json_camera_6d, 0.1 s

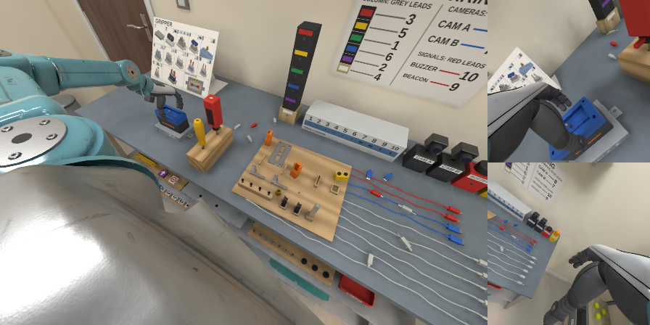R 547 230 31, 0 61 79, 71 -56 43, 96, tips 15 -12 123, 21 106 124, 4 106 125. L -287 -206 751, -2 60 80, -53 67 -51, 67, tips 15 -6 124, 21 -88 126, 4 -88 126. Base. Head 45 52. Camera 570, 0 -61 -79
{"right": {"position": [0.547, 0.230, 0.031], "rotation": [-0.707, -0.559, 0.433, 0.707, -0.559, 0.433], "gripper": 0.096, "thumb": [0.015, -0.012, 0.123], "index": [0.021, 0.106, 0.124], "middle": [0.004, 0.106, 0.125]}, "left": {"position": [-0.287, -0.206, 0.751], "rotation": [0.846, 0.441, -0.301, -0.533, 0.671, -0.515], "gripper": 0.067, "thumb": [0.015, -0.006, 0.124], "index": [0.021, -0.088, 0.126], "middle": [0.004, -0.088, 0.126]}, "base": [0.000, 0.000, 0.000], "head": [0.785, 0.912]}

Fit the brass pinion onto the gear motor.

{"right": {"position": [0.547, 0.229, 0.031], "rotation": [-0.707, -0.559, 0.433, 0.707, -0.559, 0.433], "gripper": 0.096, "thumb": [0.015, -0.012, 0.123], "index": [0.021, 0.106, 0.124], "middle": [0.004, 0.106, 0.125]}, "left": {"position": [-0.287, -0.210, 0.745], "rotation": [0.846, 0.440, -0.301, -0.533, 0.671, -0.515], "gripper": 0.068, "thumb": [0.015, -0.006, 0.124], "index": [0.021, -0.088, 0.125], "middle": [0.004, -0.088, 0.126]}, "base": [0.000, 0.000, 0.000], "head": [0.785, 0.912]}
